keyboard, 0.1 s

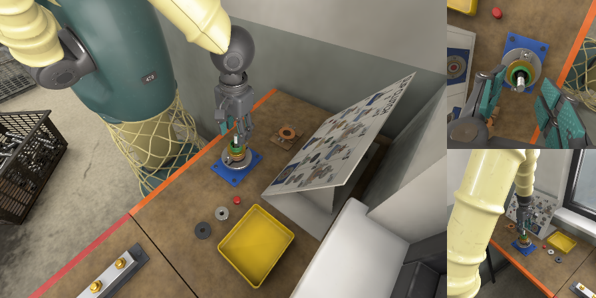R 3 429 394, 0 100 0, -74 0 68, 54. Base. Camera 588, -6 79 61, 100 7 0

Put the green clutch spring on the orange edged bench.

> f7
